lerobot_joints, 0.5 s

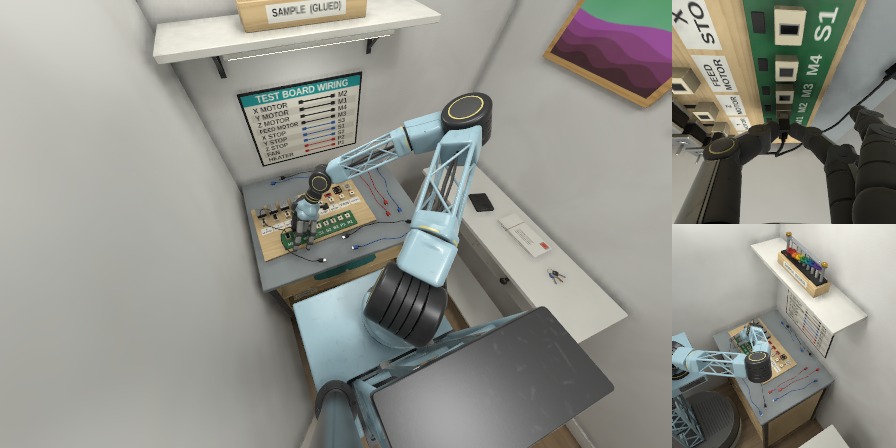R joints 52 73 66 128 -67 35 -125, 534 154 70, -7 50 -86, -100 -3 7, 9, tips 0 -17 175, 30 94 176, 0 15 178, -30 95 176. Torso joints 612. Base. Camera 4 178 900, 50 -20 -84, -37 -93 0
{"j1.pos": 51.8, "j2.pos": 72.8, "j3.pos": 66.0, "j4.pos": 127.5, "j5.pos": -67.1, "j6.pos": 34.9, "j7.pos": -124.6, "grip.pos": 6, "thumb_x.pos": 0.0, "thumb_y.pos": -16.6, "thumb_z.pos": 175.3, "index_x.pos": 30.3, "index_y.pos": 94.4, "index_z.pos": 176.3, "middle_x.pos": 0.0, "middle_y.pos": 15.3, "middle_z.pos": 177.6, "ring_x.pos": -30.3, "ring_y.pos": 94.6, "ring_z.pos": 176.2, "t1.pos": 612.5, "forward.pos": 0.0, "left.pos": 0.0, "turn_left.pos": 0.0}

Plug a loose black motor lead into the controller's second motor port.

{"j1.pos": 51.8, "j2.pos": 73.2, "j3.pos": 65.5, "j4.pos": 127.4, "j5.pos": -67.4, "j6.pos": 34.6, "j7.pos": -124.9, "grip.pos": 0, "thumb_x.pos": 0.0, "thumb_y.pos": -0.6, "thumb_z.pos": 168.4, "index_x.pos": 30.3, "index_y.pos": 95.1, "index_z.pos": 176.4, "middle_x.pos": 0.0, "middle_y.pos": -11.4, "middle_z.pos": 164.7, "ring_x.pos": -30.3, "ring_y.pos": 94.7, "ring_z.pos": 176.1, "t1.pos": 612.3, "forward.pos": 0.1, "left.pos": 0.0, "turn_left.pos": 0.0}
